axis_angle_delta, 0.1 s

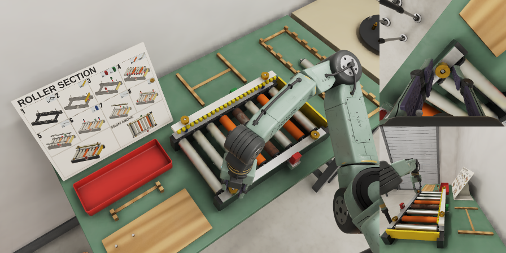R 476 196 942, 0 0 -100, 74 67 0, 36. Base. Camera 236 486 1815, 46 -29 -84, -55 -84 -2

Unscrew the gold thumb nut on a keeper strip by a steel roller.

position: 0.0 0.0 0.0; rotation: 0.00 0.00 -1.00 26.2
base: 0.0 0.0 0.0
